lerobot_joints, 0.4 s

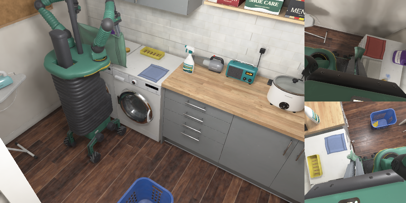R joints 110 42 143 123 -36 103 -52, 262 -264 1298, 0 -26 -97, -100 0 0, 6. L joints 103 49 141 123 -39 107 -48, 262 276 1294, 0 25 -97, 100 0 0, 7. Torso joints 752. Base. Camera -1198 -1541 2205, 64 40 -66, 54 -84 1
{"right_j1.pos": 110.4, "right_j2.pos": 42.3, "right_j3.pos": 143.3, "right_j4.pos": 122.5, "right_j5.pos": -35.6, "right_j6.pos": 102.7, "right_j7.pos": -52.5, "right_grip.pos": 6, "left_j1.pos": 102.8, "left_j2.pos": 48.5, "left_j3.pos": 140.7, "left_j4.pos": 123.0, "left_j5.pos": -39.5, "left_j6.pos": 107.2, "left_j7.pos": -47.7, "left_grip.pos": 7, "t1.pos": 751.6, "forward.pos": 0.0, "left.pos": 0.0, "turn_left.pos": 0.0}

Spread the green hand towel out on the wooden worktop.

{"right_j1.pos": 110.3, "right_j2.pos": 42.4, "right_j3.pos": 143.3, "right_j4.pos": 122.6, "right_j5.pos": -35.7, "right_j6.pos": 102.7, "right_j7.pos": -52.6, "right_grip.pos": 5, "left_j1.pos": 102.8, "left_j2.pos": 48.5, "left_j3.pos": 140.7, "left_j4.pos": 123.0, "left_j5.pos": -39.6, "left_j6.pos": 107.2, "left_j7.pos": -47.7, "left_grip.pos": 7, "t1.pos": 751.6, "forward.pos": 0.0, "left.pos": -0.1, "turn_left.pos": 0.0}
